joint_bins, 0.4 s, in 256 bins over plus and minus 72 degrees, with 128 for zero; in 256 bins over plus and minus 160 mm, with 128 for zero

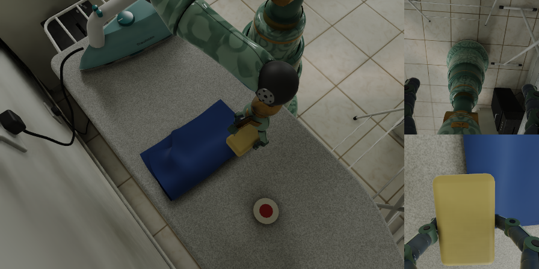R joints 70 100 -74 112 -99 84 14, 274 -443 959, 1 -17 -99, -100 0 -1, 39, tips 0 -29 96, 0 20 96. L joints 108 13 -72 91 -75 110 -7, 357 -25 1144, 0 0 -100, 0 -100 0, 83, tips 0 50 96, 0 -49 97. Torso joints 385. Camera 383 -651 1533, -27 23 -94, 63 77 1

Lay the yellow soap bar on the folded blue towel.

127 145 110 135 125 108 122 73 128 128 128 128 128 128 128 128 128 128 128 128 128 255 128 128 128 128 128 128 128
